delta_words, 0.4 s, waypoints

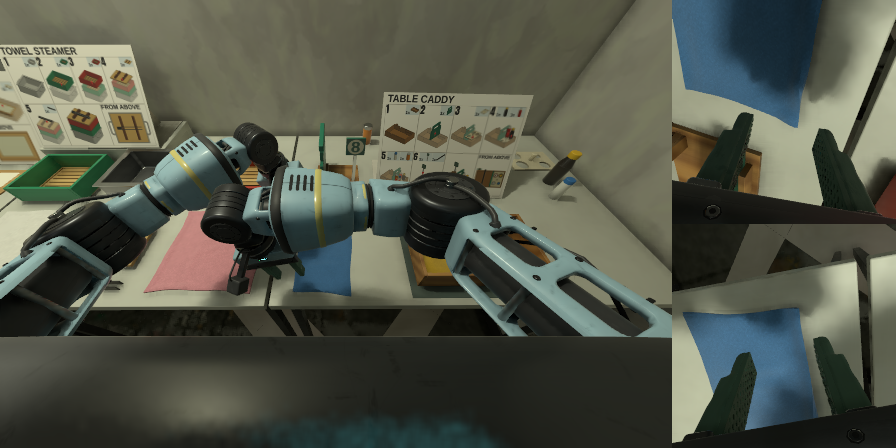R -105 462 225, 26 97 1, -97 26 -3, 46. L -109 463 459, 28 94 18, -96 27 10, 48. Base. Head 0 52. Camera 539, 0 79 62, 100 0 0

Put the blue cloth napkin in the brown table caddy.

R right 44 up 5 away 7 tipnear 1 ccw 14 tipleft 8 open 1 L left 3 up 5 near 4 tipaway 1 cw 12 tipleft 2 B500500500
